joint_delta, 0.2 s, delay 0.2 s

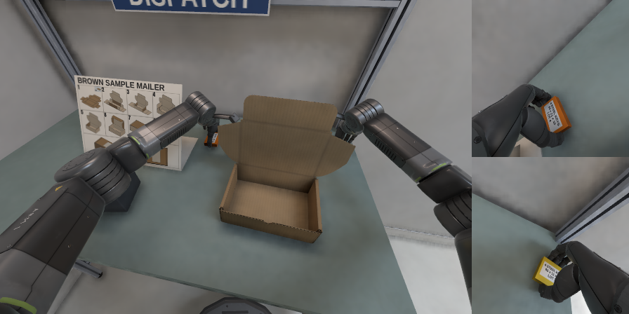R joints 67 45 -57 72 40 -73 52, 639 -400 15, 0 0 -100, 87 -49 0, 52, tips 15 15 124, 21 83 125, 4 80 126, -13 80 122, -28 76 109. L joints 77 13 -71 57 44 -66 33, 687 83 17, 2 12 -99, -98 18 0, 74, tips 15 -5 124, 21 -99 126, 4 -89 125, -12 -92 122, -27 -84 110. Torso joints 279. Base. Head -1 42. Camera 103 -3 492, 70 -1 -71, -1 -100 0

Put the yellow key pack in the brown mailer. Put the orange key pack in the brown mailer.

R500500500500500500500481t501520496i500488499m500494498r500496499l500502500 L500500500499500500500480t501475498i500509501m500507499r500500500l499491498 B500500500 E500500
